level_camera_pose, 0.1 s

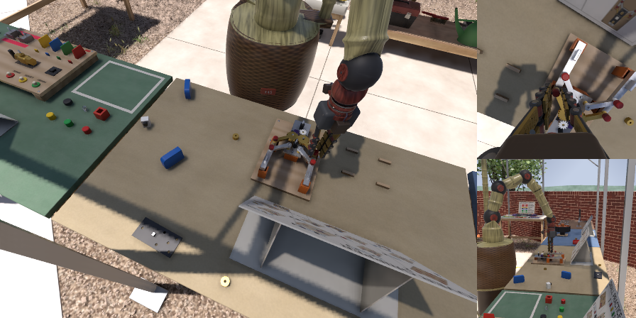R 259 573 419, 0 100 0, -99 0 -13, 20. Base. Camera 1501, 3 83 55, 100 -4 0
R565643355500600500401500487020 B500500500

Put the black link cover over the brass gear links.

R564637354500600500401500486020
